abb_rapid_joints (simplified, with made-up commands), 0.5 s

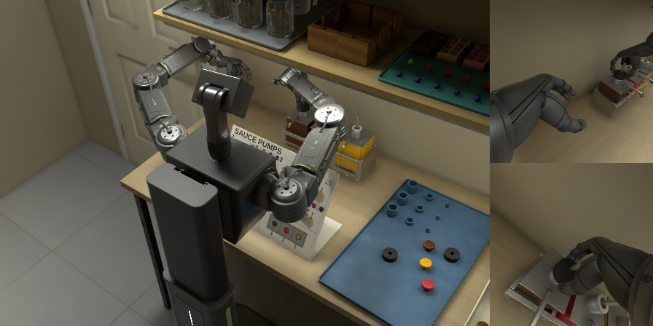R joints 98 -5 -97 60 67 -72 69, 627 108 200, 0 0 -100, 100 2 0, 44, tips 11 10 104, 20 66 106, 5 66 105, -8 34 48, -18 35 43. L joints 99 66 -99 67 140 -63 -11, 580 359 243, -16 -62 -76, -97 26 0, 49, tips 13 -8 104, 20 -70 106, 5 -70 106, -8 -34 55, -18 -33 50. Torso joints 736. Base. Camera -767 -805 1391, 56 50 -66, 62 -78 -6
T_ROB_R: MoveAbsJ [98.2,-4.6,-97.0,59.7,66.7,-71.7,68.9], v10, fine, tool0;
T_ROB_R: g_MoveTo 43.7;
T_ROB_R: Set_thumb [11.4,9.7,104.4];
T_ROB_R: Set_index [20.0,66.4,105.6];
T_ROB_R: Set_middle [5.4,65.5,105.4];
T_ROB_R: Set_ring [-7.9,34.0,47.8];
T_ROB_R: Set_little [-18.0,34.6,43.3];
T_ROB_L: MoveAbsJ [99.1,65.7,-98.8,67.3,139.7,-62.6,-11.1], v10, fine, tool0;
T_ROB_L: g_MoveTo 49.0;
T_ROB_L: Set_thumb [12.6,-8.4,104.5];
T_ROB_L: Set_index [20.3,-69.7,105.7];
T_ROB_L: Set_middle [5.3,-70.2,105.5];
T_ROB_L: Set_ring [-8.2,-33.9,55.5];
T_ROB_L: Set_little [-17.8,-32.6,49.9];
Set_torso [735.9];
Set_base [0.0,0.0,0.0];

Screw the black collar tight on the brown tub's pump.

T_ROB_R: MoveAbsJ [98.2,-4.6,-97.0,59.7,66.7,-71.7,68.8], v10, fine, tool0;
T_ROB_R: g_MoveTo 54.5;
T_ROB_R: Set_thumb [12.4,5.2,104.4];
T_ROB_R: Set_index [20.0,72.7,105.6];
T_ROB_R: Set_middle [5.4,73.0,105.4];
T_ROB_R: Set_ring [-7.8,33.9,54.3];
T_ROB_R: Set_little [-18.0,33.6,47.3];
T_ROB_L: g_MoveTo 48.8;
T_ROB_L: Set_thumb [12.9,-7.7,104.5];
T_ROB_L: Set_index [20.3,-69.5,105.7];
T_ROB_L: Set_middle [5.2,-70.3,105.5];
T_ROB_L: Set_little [-17.5,-32.5,49.8];
Set_base [-0.1,0.0,0.0];
